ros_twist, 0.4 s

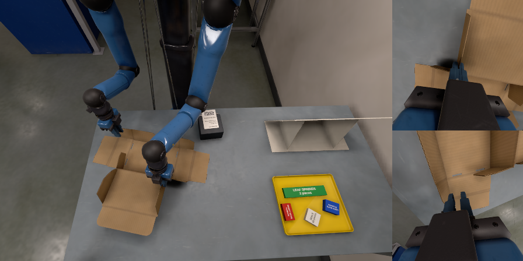R 385 -178 114, 14 12 -98, 99 0 14, 16. L 573 102 124, 24 7 -97, 2 -100 -7, 2. Base. Camera 698 253 894, -45 -8 -89, -19 98 2

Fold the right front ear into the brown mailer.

right_twist: {linear: {x: -0.182, y: -0.073, z: -0.079}, angular: {x: -0.08, y: -0.03, z: -0.01}}
right_gripper: {position: 0.019}
left_twist: {linear: {x: 0.000, y: 0.000, z: 0.000}, angular: {x: 0.00, y: 0.00, z: 0.00}}
left_gripper: {position: 0.000}
cmd_vel: {linear: {x: 0.000, y: 0.000}, angular: {z: 0.000}}
